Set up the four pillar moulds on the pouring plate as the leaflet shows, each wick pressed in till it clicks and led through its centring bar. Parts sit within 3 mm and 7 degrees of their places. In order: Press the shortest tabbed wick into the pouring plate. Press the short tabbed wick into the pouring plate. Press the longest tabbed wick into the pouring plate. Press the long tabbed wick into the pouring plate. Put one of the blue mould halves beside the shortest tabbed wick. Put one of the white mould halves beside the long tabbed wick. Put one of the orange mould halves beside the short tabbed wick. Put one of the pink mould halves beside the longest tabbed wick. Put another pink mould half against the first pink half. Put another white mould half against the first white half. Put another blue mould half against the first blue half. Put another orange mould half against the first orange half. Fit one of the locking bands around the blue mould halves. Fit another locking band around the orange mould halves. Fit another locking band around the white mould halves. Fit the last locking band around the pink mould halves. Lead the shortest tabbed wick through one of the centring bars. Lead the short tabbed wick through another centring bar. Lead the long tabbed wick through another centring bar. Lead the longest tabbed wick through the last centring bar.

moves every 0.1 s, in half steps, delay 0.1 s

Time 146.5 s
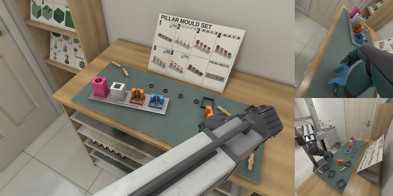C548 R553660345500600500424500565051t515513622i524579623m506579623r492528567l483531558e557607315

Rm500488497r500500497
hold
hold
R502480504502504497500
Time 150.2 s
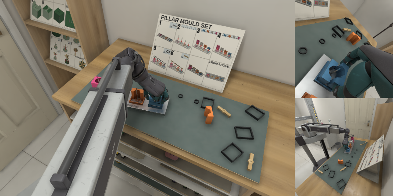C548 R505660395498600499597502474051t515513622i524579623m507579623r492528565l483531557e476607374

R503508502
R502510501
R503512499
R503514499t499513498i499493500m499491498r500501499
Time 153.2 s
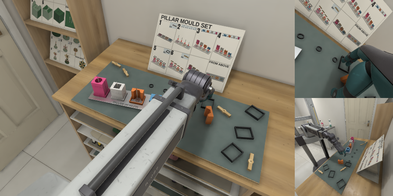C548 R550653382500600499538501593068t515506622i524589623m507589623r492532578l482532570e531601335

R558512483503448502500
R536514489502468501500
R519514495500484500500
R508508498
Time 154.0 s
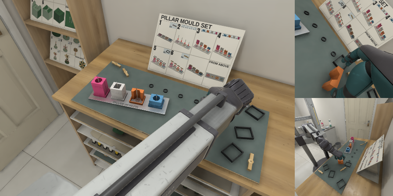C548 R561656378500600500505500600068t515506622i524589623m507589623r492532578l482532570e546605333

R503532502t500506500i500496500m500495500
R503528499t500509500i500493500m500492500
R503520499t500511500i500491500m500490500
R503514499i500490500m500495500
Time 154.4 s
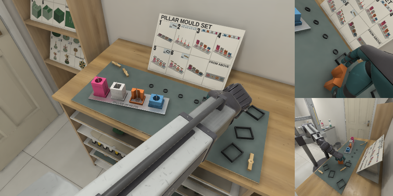C548 R561662379500600500504500600056t515512622i524584623m507583623r492532578l482532570e546609333

Rt500494499i499500500m500500499
Rt500501499i499498500m499496499r500499499
Rt501509498i499494500m499492498r500499496l501499497
Rt501516498i499491500m499490498l502499496
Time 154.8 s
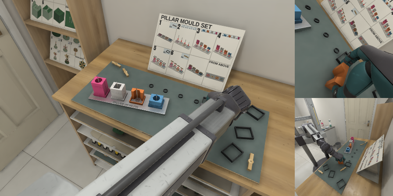C548 R561664379500600500504500600054t515512622i524581623m506581623r492531578l482532570e546610333

Rr500499496
Rt501517497i499489499m500488498r500499496l502500496
Rr500499496l501499496
Ri500490499m500489498r500499496l501499496
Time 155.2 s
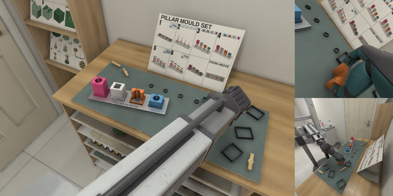C548 R561664379500600500504500600051t516513622i523579623m506579623r492530573l483531565e546610333

R502494501t500517497r500499496l501499496
R502486501r500499496l501500497
R500474500r500499496l500500497
R501466498r500499496
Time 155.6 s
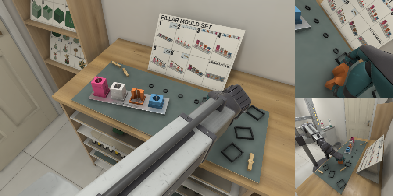C548 R561662379500600500504500600051t515513622i524579623m506579623r492529569l484530560e546608333

R503468499
R503478499r500500497l500501499
R502488501
hold
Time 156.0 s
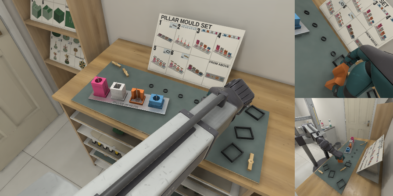C548 R561656378500600500504500600051t515513622i524579623m506579623r492528566l483531557e546604333

Rt501518496r500501497
hold
R501498498
R500478500
R496454502502504501500
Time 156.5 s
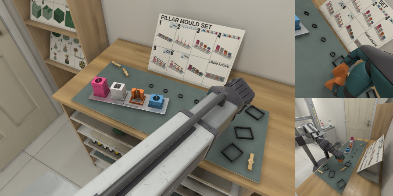C548 R561654379500600500504500600051t515513622i524579623m506579623r492529564l483531557e546602333

R484424504500514500500
R467404509499526502500
R442402517499542502500
R421414522500556500500
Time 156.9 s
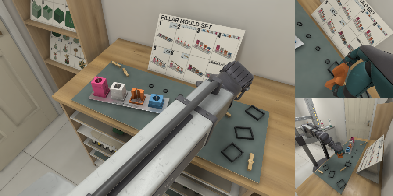C548 R554636381499600500522500598051t515513622i524579623m506579623r492529564l483531557e535587334

R402432527498568499500
R391448530499574502500
R384466533499580502500
R382478534499582502500
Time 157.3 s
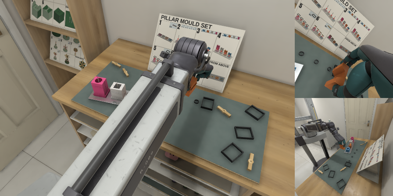C548 R532625386499600500568501573051t515513622i524579623m506579623r492529564l483531557e506578341

R381490536497580501500
R381498536497578501500
R382510534499578502500
R383520532499576502500
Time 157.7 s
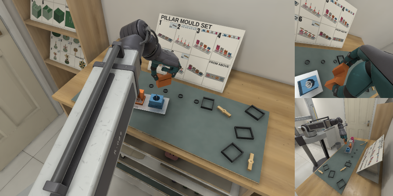C548 R507624393499600501597501525051t515513622i524579623m506579623r492529564l483531557e478577357

R388540531498570503500
R401560529498562503500
R425588522496548502500
R453602514496530502500
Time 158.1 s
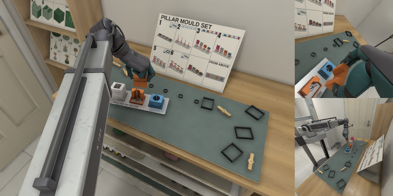C548 R486635399499600502598501481051t515513622i524579623m506579623r492529564l483531557e460586374

R478600506498514503500
R495584501
R501560498
R503538499
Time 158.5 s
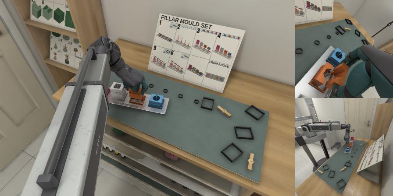C548 R483653399498600501597502475051t515513622i524579623m506579623r492529564l483531557e457601377

R503518499
hold
hold
hold
R501504505498500499500
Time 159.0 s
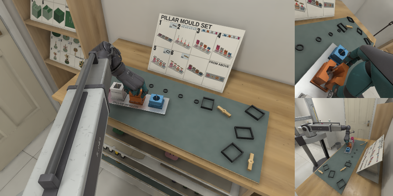C548 R483655399498600501597503475051t515513622i524579623m506579623r492529564l483531557e458603377

R501510510
R501510510498502499500
R503508506
R503508502
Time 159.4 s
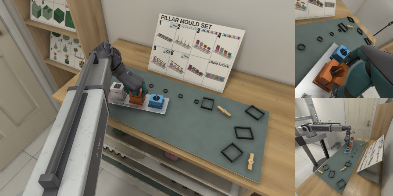C548 R483657401499600500597501474051t515513622i524579623m506579623r492529564l483531557e457605380

R503510502
R502512501
R503514499t500513498i499493500m500492499
R503512499t500504500i500498500m500497500r500500499
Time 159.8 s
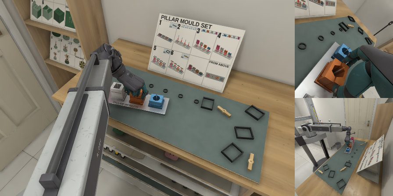C548 R483660401499600500597501474051t515513622i524579623m506579623r492529564l483531557e457607380

R504510500t500499500i500501500m500501500r500500501l499500500
Rr499500500l499500500
Ri500501500m500501500r500500499l501500500
Rt500499500i500501500m500501500r500500499l501500500
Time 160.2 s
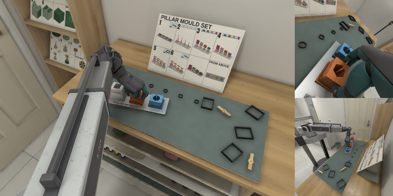C548 R483661401499600500597501474055t515511622i524581623m506581623r492529564l483531556e457608380

Rt500497500i500503500m500503500
Rt500493499i500507500m500507500r500500503l500500502
Rr500499506l500500508
Rt500498500r499501509l500500510
Rt500501500l500500505
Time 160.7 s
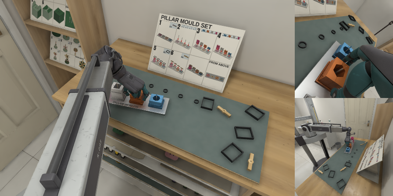C548 R483661401499600500597501474068t515505622i524588623m506587623r492529570l482531563e457608380

Rl500500505
R502486501t500501500r500501503l500500504
R503466499r500501503
R521444491499488502500r500501503l500501502
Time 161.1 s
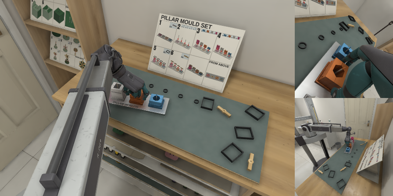C548 R483658401499600500597501474067t515507622i524588623m506588623r492530576l482531568e457605380

R550430480500472500500l500502503
R581442470500456500500t500502500i500499500m500499500
R604468463501444498500t500509500i499496501m500495500r500500498l501501500
R617492456501438498500t500503500i500499500m500498500r499500500l500500501
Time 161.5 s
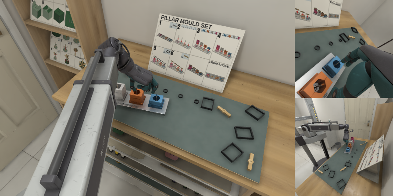C548 R497647396498600499600502502062t515509622i524587623m506586623r492531578l482532570e470596367

R621506454501436498500t500499500m500501500
R621512454501438498500r500500501
R621514454501442498500
R621516454503444499500
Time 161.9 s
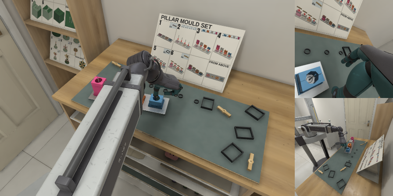C548 R522649387499600498589502545063t515509622i524587623m506587623r491531578l481532570e492597347

R621516454503444499500
R620516455504446498500
R622514455504448498500
R622516455503452499500
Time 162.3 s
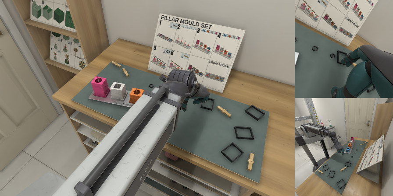C548 R546652377500600500565500576064t515508622i524587623m506587623r491531578l482532570e517600333

R622516455501452498500
R622516455501454498500
R620514455501456498500
R618518454503458499500
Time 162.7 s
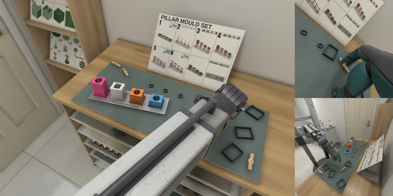C548 R571655368500600501537499593064t515508622i524587623m506587623r491531578l482532570e545603324

R614524457502460501500
R597534463500466500500
R576542472500474500500
R548544481500484500500
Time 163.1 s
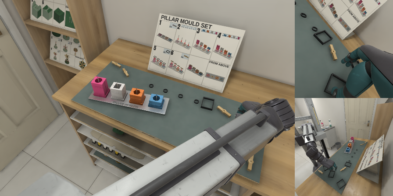C548 R591661361500600502513498599064t515508622i524587623m506587623r491531578l482532570e570609318

R526536492
R508524498
hold
R500502500
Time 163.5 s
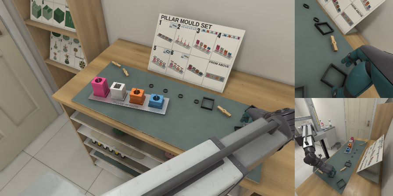C548 R594667359500600502510498600064t515508622i524587623m506587623r491531578l482532570e574613318

hold
hold
R502506501499498497500
R502516501i500502500
R502522501t500504500i500500499m500496500
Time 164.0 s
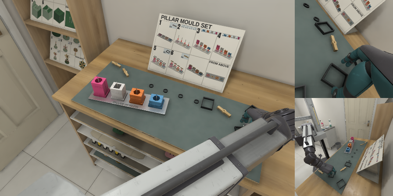C548 R594668359501600501509499600064t515508622i524587623m506587623r491531578l482532570e574614318

R502522501t500507500i500496500m500493500
R500518500t500510500i500492500m500490500
R500514500t500509500i500490500
Rt500504500i500490500m500498500
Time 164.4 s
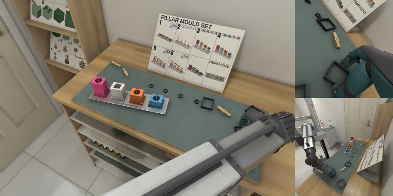C548 R594672360501600501509499600051t515515622i524582623m506580623r491531578l482532570e574618318

Rt500501499i499500500m500496499r500500498l501500499
Rt501509498i499498500m500493498r500499496l501500497
R503504499t501515497i499495500m500490498l502499496
Rm500491498r500499496l502499496
Rt501517497i500491500m499487498r500499496l502500496
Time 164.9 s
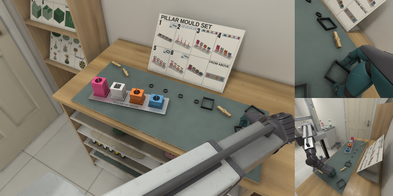C548 R594672360501600501509498600048t515516622i523579623m507579623r492530575l483531566e574618318

Ri500491499r500499496l501500496
Rr500499496l501499496
R500498500m500488497r500499496l501499496
R501490498r500499496l501500496
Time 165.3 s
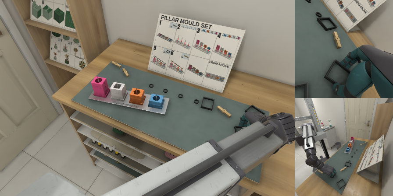C548 R594672360501600501509499600048t515516622i524578623m506578623r492529571l484530561e574618318

R503478499r500499496
R502468501t501518496i499493499r500499496
R500468500r500500496l500500498
R500474500
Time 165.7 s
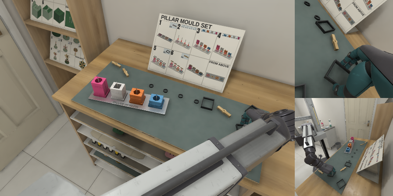C548 R594666359501600501509499600048t515515622i524578623m507578623r492528567l484531557e574613318

R502484501
Rr500500497
hold
hold
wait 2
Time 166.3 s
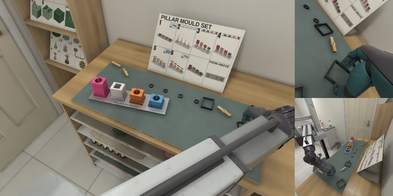C548 R594664360501600501509499600048t515515622i524578623m507578623r492528564l483531556e574611318

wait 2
R494482503
R481462510
R450452522501504498500
R422452536501506498500
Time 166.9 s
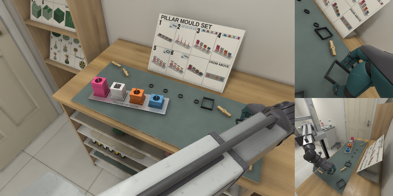C548 R589658362502600502510498599048t515515622i524578623m507578623r492528564l483531556e569606319

R398462546499506497500
R391474551499506497500
R388484551498506499500
R388486551500506500500
